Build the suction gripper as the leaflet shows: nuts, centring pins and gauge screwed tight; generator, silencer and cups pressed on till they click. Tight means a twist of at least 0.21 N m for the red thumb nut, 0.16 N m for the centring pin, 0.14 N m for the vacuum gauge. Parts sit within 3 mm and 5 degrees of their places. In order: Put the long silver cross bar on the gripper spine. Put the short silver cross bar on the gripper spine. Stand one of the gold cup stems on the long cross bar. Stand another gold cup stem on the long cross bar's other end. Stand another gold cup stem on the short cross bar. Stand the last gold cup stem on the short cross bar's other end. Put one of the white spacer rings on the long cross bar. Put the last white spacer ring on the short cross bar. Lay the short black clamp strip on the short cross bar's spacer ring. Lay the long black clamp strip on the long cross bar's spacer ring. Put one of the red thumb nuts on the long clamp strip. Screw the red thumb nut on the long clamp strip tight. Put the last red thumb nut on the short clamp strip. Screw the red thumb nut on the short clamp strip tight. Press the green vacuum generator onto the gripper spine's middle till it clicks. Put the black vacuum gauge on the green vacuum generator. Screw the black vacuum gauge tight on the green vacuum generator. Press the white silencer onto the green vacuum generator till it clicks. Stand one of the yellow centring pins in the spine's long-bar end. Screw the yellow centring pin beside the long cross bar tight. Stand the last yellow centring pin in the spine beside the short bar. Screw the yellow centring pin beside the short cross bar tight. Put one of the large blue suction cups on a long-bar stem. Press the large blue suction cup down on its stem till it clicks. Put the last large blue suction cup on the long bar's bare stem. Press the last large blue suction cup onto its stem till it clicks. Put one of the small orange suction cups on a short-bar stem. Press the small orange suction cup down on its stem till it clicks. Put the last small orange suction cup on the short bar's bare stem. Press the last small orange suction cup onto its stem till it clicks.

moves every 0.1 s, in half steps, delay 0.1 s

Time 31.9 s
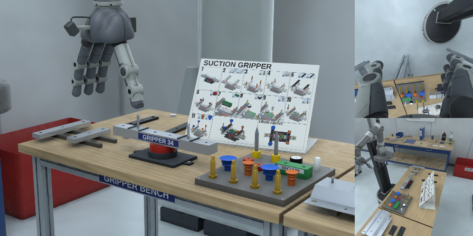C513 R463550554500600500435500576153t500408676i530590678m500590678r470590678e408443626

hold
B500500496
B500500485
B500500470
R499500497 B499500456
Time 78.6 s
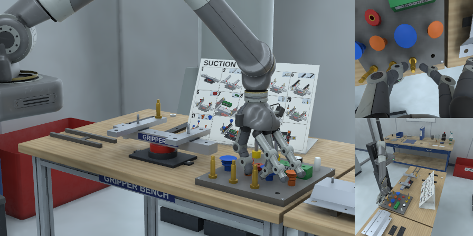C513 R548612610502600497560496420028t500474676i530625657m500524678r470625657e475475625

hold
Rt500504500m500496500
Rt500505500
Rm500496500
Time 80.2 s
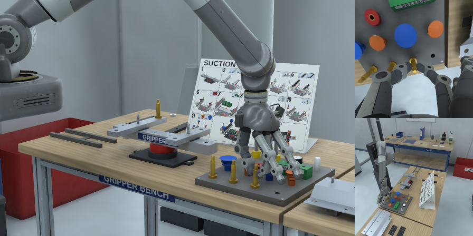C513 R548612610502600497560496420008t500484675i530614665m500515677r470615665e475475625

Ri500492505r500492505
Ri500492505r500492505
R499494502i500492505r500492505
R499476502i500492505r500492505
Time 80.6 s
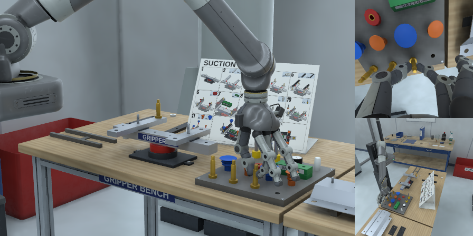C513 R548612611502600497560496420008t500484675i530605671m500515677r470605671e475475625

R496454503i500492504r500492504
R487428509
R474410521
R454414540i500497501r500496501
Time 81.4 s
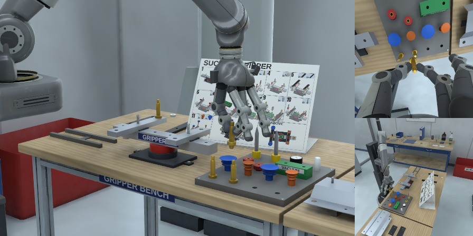C513 R526584629504600496560495420008t500484675i530595676m500515677r470594676e451451633

R408486575
R408490575
R410492576
R408494575
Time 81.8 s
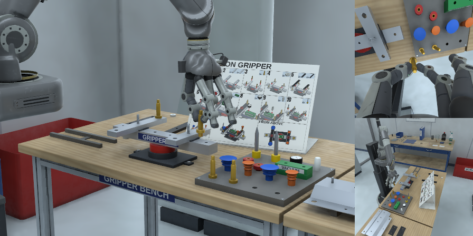C513 R506582646503600496560495420008t500484675i530595676m500515677r470594676e437443639

R409494574
R409494574
R409494574500500500500
R409494574
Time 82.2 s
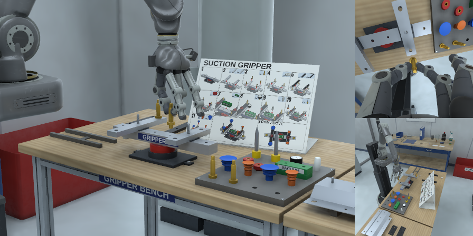C513 R488581660504600496560494420008t500484675i530595676m500515677r470594676e423438641

R407496573
R406500570499498502500
R405502567
R408508557
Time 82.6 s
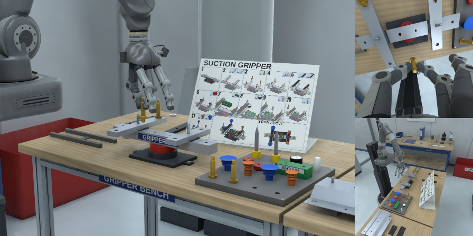C513 R467581676504600495561494421008t500484675i530595676m500515677r470594676e413435642

R413516547
R435522533
R457524519
R478520509
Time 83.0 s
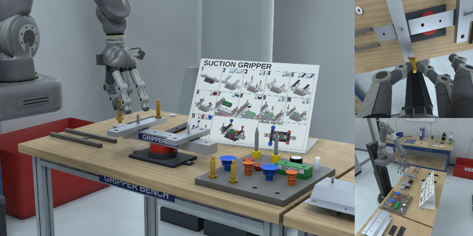C513 R452585684504600495561494421008t500484675i530595676m500515677r470594676e410436645

R492514503500500500500
R498508499
hold
hold
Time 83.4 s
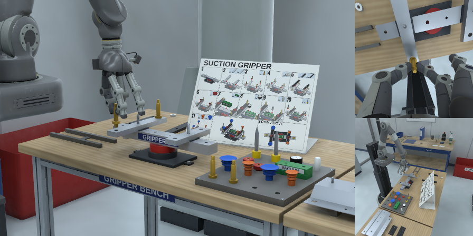C513 R450587684504600495561494421008t500484675i530595676m500515677r470594676e410436647

hold
hold
R499504502498500499500
R498508504497500496500
R498510504
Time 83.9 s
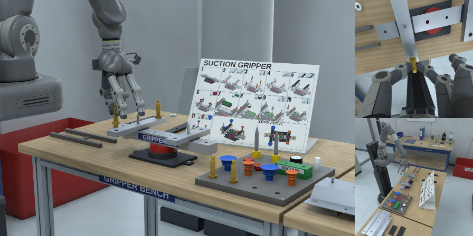C513 R450589685505600494561492421008t500484675i530595676m500515677r470594676e410437649

R500510500
R501508498
R500506500
R500504500
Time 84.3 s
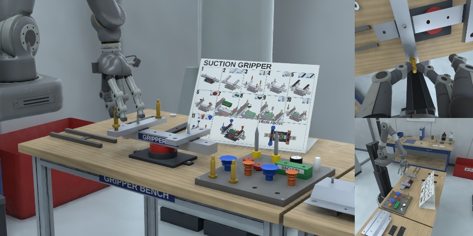C513 R450590685505600494561492421008t500484675i530595676m500515677r470594676e411438651

hold
hold
hold
R500508500e511504505
R500516500e514508511
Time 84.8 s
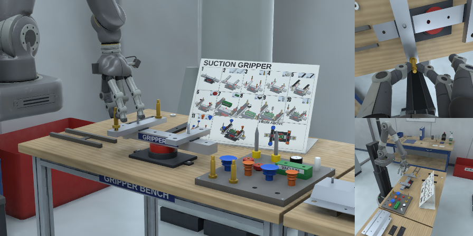C513 R450591685505600494561492421008t500484675i530595676m500515677r470594676e412438651

R500512500e509506509
Re501502503
hold
hold
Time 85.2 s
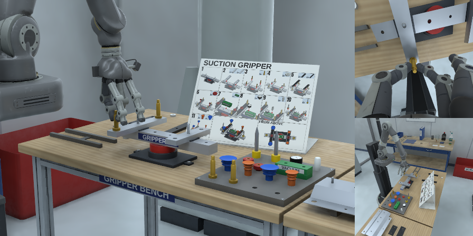C513 R450593685505600494561492421008t500484675i530595676m500515677r470594676e413439652

Rt500510496m500485494
R500500500t500503499m500495498
Rt500499500m500501500
Rt500498500m500502500
Rt500497500m500503500
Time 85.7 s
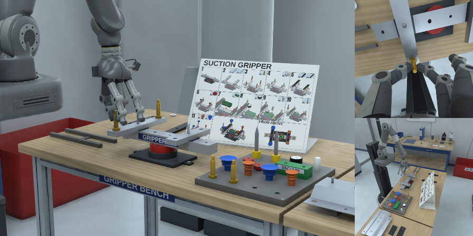C513 R450593685505600494561492421012t500482676i530595676m500517678r470594676e413438652

Rt500496500m500504500
Rt500491500i500514493m500507500r500514493
Rt500493500i500517491r500517491
Ri500517490r500521488
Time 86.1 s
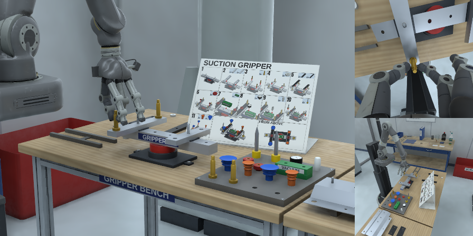C513 R450593685505600494561492421024t500476676i530605671m500523678r470604671e413439652

Ri500516489r500515490
Rt500499500i500514490r500512492
Ri500510492r500509493
Ri500505496r500506495
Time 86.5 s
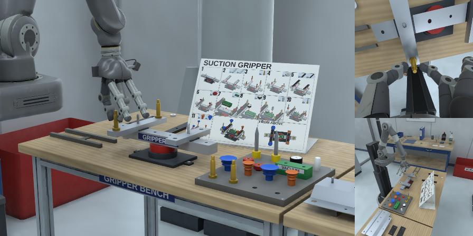C513 R450593685505600494561492421028t500474676i530623659m500524678r470622660e413439652

Ri500502498
Ri500504496r500504496
R500496500i500503497
R500476500i500503497
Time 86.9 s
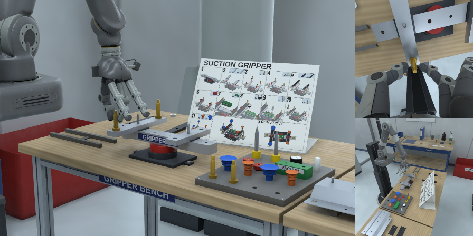C513 R450592685505600494561492421028t500474676i530622660m500524678r470622660e413438652

R505452498i500504496
R528438487
R557440474
R584468459499502502500
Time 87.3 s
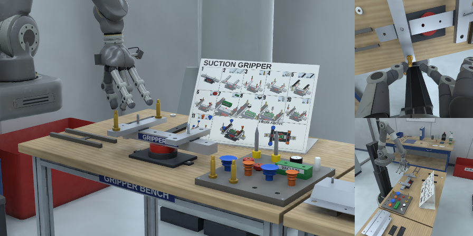C513 R457580682506600494561492421028t500474676i530622659m500524678r470622660e409434642

R600498444501500503500
R604514433
R600516426
R597516423500502500500
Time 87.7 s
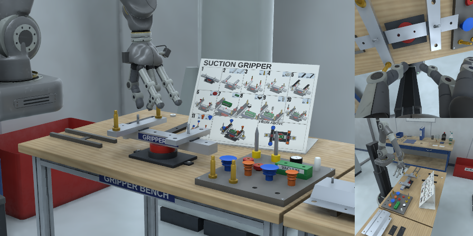C513 R479582668504600495561494421028t500474676i530622659m500524678r470622660e420437642

R596518422
R596518422500500500500
R593516423
R594516421501500498500
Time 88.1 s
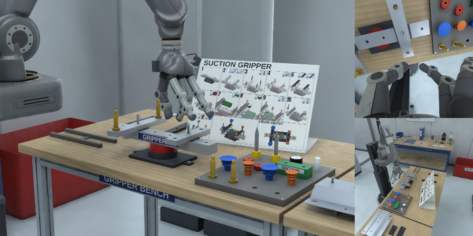C513 R500585650503600495561495421028t500474676i530622659m500524678r470622660e434442641

R594518421503500499500
R594518421
R592518420
R589522423e567542463
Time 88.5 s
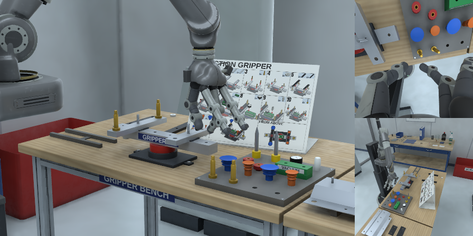C513 R521590632502600497561496421028t500474676i530622659m500524678r470622660e450450636

R581528430501500498500e565546463
R558538450
R533544474
R512536493
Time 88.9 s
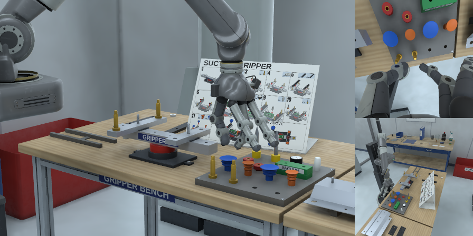C513 R534598621502600497561497421028t500474676i530622659m500524678r470622660e462460630

R500524500501500498500
R498510499
R500502500
hold
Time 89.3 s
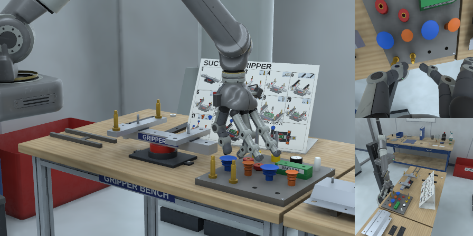C513 R535601620502600498561497421028t500474676i530622659m500524678r470622660e464462630

hold
hold
hold
R500514500
R499528502
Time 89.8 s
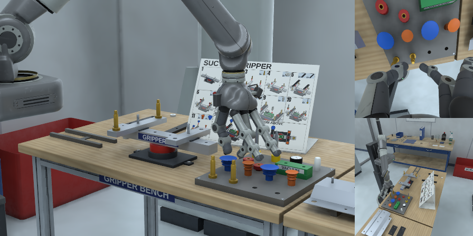C513 R535601621503600498561497421028t500474676i530622659m500524678r470622660e465462630

R499538502
R500538500
R500532500
R499524502500502500500
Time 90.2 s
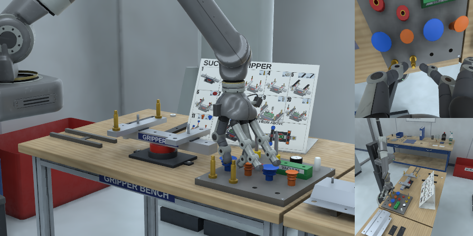C513 R535609621502600497561497421028t500474676i530622659m500524678r470622660e469467630

R500512500
hold
hold
hold
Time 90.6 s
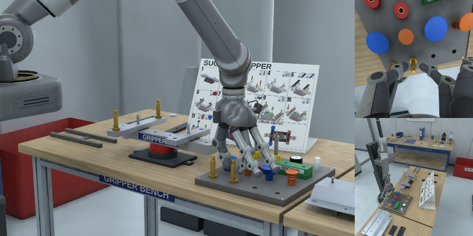C513 R535612621502600497560497420028t500474676i530622659m500524678r470622660e469468630

R499500502t500504500i500503497m500497500r500503497
Rm500496500
Rt500504500m500496500
Rt500504500i500503497m500496500
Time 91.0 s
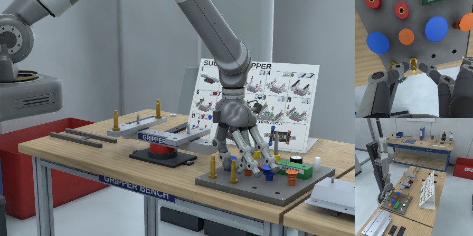C513 R535612621502600497560497420021t500477676i530621660m500521678r470621660e469468631

Rt500504500m500496500
Rt500504500m500496500
Rt500504500m500496500
Rt500504500m500496500
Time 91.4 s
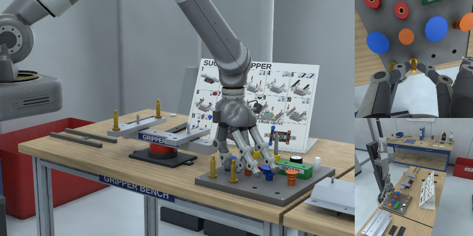C513 R535612621502600497560497420013t500481676i530621661m500517678r470621660e469468631

Rt500504500m500496500
Rt500502499m500497499
Rt500507497i500501499m500489495r500501499
Rt500512495i500497502m500481491r500497503
Rt500513494i500494505m500479490r500493505
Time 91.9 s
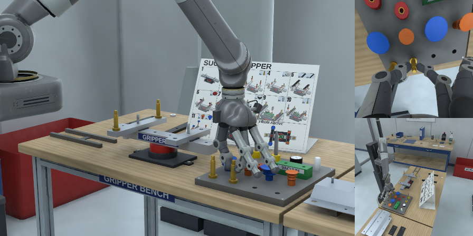C513 R535612621502600497560497420009t500483675i530618663m500515677r470619662e469468631

Rt500513494i500493505r500492506
Rt500513495i500495503m500480491r500492506
Ri500496503r500492505
Ri500493504r500492505
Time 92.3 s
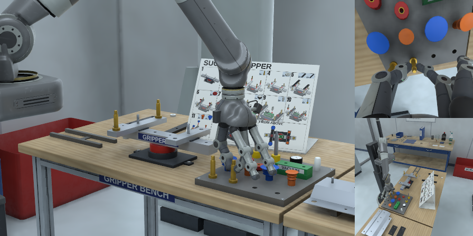C513 R535612621502600497560497420008t500484675i530610668m500515677r470610669e469468631

R500496500
R499476502i500496502r500494503
R497452510i500495502r500494503
R487438540i500495503r500495503
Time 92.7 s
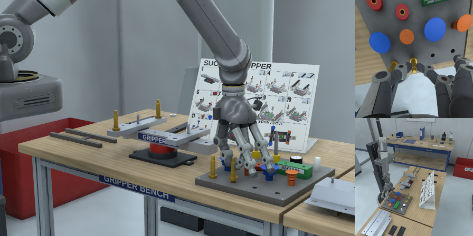C513 R535606622502600498560497420008t500484675i530604672m500515677r470602673e466464631

R477436575i500494503r500495503
R470442599497498501500i500494503r500496502
R468450607i500497501r500498501
R467458609498500499500i500497501
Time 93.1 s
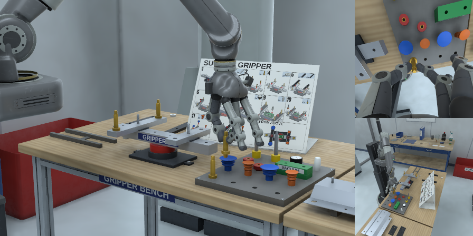C513 R528594642502600497561496420008t500484675i530597676m500515677r470597676e455456641

R468462607i500498501r500499500
R466464612
R466468615
R467476613498500499500i500499500r500498500
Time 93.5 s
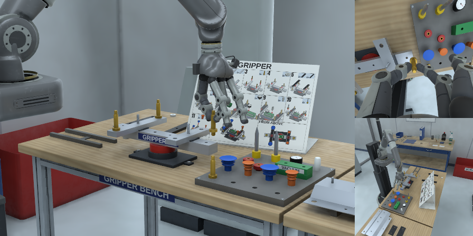C513 R521586667503600496560495420008t500484675i530595676m500515677r470596676e446453651

R469484605
R476500582
R485514555
R492518530
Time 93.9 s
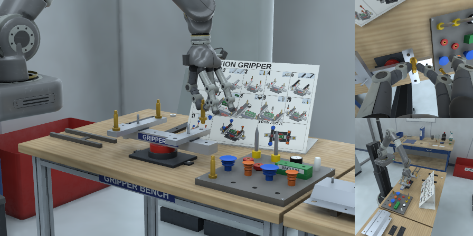C513 R516585685504600495560494420008t500484675i530594676m500515677r470594676e442454660

R497514512
R499508502
hold
hold
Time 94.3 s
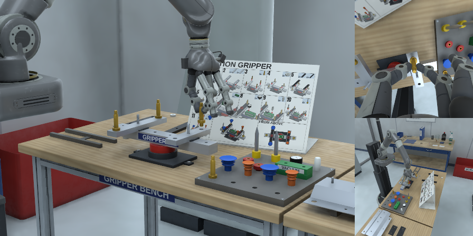C513 R515587687504600495560494420008t500484675i530594676m500515677r470594676e442455661

hold
hold
R500502500e507502495
R500508500501498503500
R500510500
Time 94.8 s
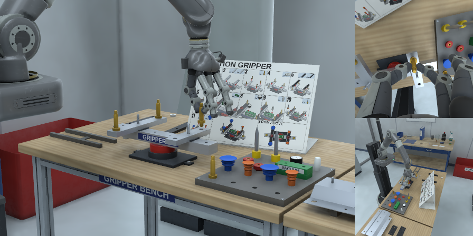C513 R515588687504600495560494421008t500484675i530594676m500515677r470594676e444456660

R500508500500500500500
R500506500
R500508500
hold
